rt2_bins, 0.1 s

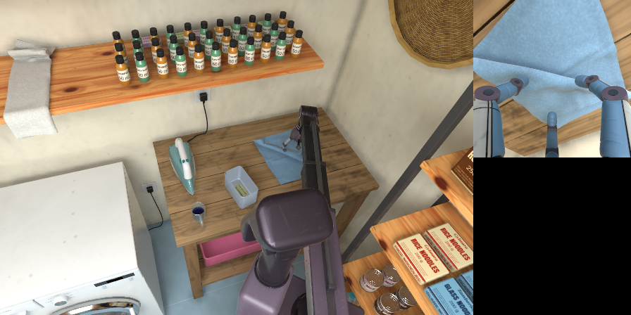R 802 315 71, 5 7 -100, 27 96 8, 83, tips 0 -50 147, 43 25 147, -43 25 147. Camera -288 156 1250, 59 25 -77, 44 -90 4

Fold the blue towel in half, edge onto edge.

0 144 128 129 127 139 120 106 128 128 128 128 128 128 128 128 128
